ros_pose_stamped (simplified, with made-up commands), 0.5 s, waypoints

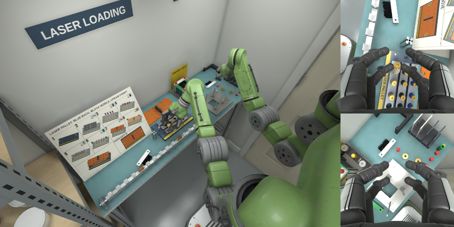R 594 -425 164, 35 -36 -87, -72 -70 0, 30, tips 19 -23 146, 18 23 147, -18 23 146, -18 -23 147. L 572 43 98, 12 54 -83, 95 17 25, 30, tips 18 23 146, 18 -23 146, -18 -14 147, -18 14 147. Base. Camera 151 381 874, 48 -40 -78, -64 -77 0
right_pose: {position: {x: 0.5945, y: -0.4247, z: 0.1641}, orientation: {x: 0.891, y: -0.375, z: 0.236, w: 0.101}}
right_gripper: {position: 0.0297}
right_thumb: {thumb_x: 0.0186, thumb_y: -0.0226, thumb_z: 0.1463}
right_index: {index_x: 0.0184, index_y: 0.0232, index_z: 0.1466}
right_middle: {middle_x: -0.0184, middle_y: 0.0226, middle_z: 0.1465}
right_ring: {ring_x: -0.0184, ring_y: -0.0234, ring_z: 0.1470}
left_pose: {position: {x: 0.5720, y: 0.0426, z: 0.0980}, orientation: {x: -0.588, y: -0.755, z: -0.261, w: 0.124}}
left_gripper: {position: 0.0296}
left_thumb: {thumb_x: 0.0184, thumb_y: 0.0227, thumb_z: 0.1463}
left_index: {index_x: 0.0184, index_y: -0.0229, index_z: 0.1462}
left_middle: {middle_x: -0.0184, middle_y: -0.0137, middle_z: 0.1470}
left_ring: {ring_x: -0.0184, ring_y: 0.0141, ring_z: 0.1473}
base: {forward: 0.0000, left: 0.0000, turn_left: 0.000}

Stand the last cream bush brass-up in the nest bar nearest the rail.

right_pose: {position: {x: 0.5944, y: -0.4246, z: 0.1644}, orientation: {x: 0.891, y: -0.375, z: 0.237, w: 0.101}}
right_index: {index_x: 0.0184, index_y: 0.0235, index_z: 0.1466}
right_middle: {middle_x: -0.0184, middle_y: 0.0225, middle_z: 0.1465}
right_ring: {ring_x: -0.0184, ring_y: -0.0235, ring_z: 0.1469}
left_pose: {position: {x: 0.5897, y: -0.0439, z: 0.0905}, orientation: {x: -0.772, y: -0.492, z: -0.364, w: 0.172}}
left_gripper: {position: 0.0292}
left_thumb: {thumb_x: 0.0184, thumb_y: 0.0222, thumb_z: 0.1467}
left_index: {index_x: 0.0184, index_y: -0.0229, index_z: 0.1461}
left_middle: {middle_x: -0.0184, middle_y: -0.0072, middle_z: 0.1445}
left_ring: {ring_x: -0.0184, ring_y: 0.0074, ring_z: 0.1448}
base: {forward: -0.0001, left: 0.0001, turn_left: 0.000}
